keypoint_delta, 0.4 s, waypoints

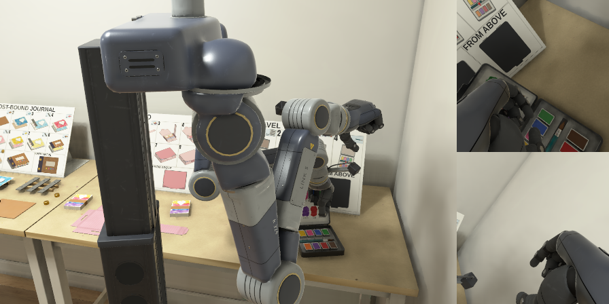R 295 299 820, 47 79 38, 61 -61 50, 25, tips 15 19 125, 15 75 125, 6 43 74, -10 40 66, -22 39 59. L 278 613 998, -1 98 -21, -40 -20 -90, 6, tips 17 -32 106, 18 -62 108, 6 -43 74, -9 -41 65, -21 -39 59. Base. Camera 695, -1 37 93, 100 2 0

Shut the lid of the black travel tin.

R500500500t500500500i500500500m500501500r500500500l501500500 L521479513490497496490497485t500500500i500500500m500500499r500500500l500500500 B500500500
